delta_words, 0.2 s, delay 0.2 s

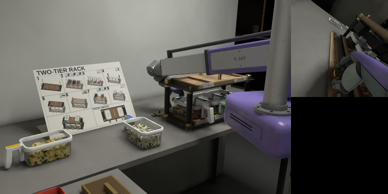R 158 440 1417, 1 100 0, 99 -1 13, 34, tips 15 23 122, 24 71 123, 6 72 123, -9 32 78, -18 32 70. Base. Camera 1274, 0 27 96, 100 0 0

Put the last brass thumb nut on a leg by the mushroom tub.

R down 4 away 1 tipaway 0 close 13t500507500i500492500m500492500r500499499l500500501
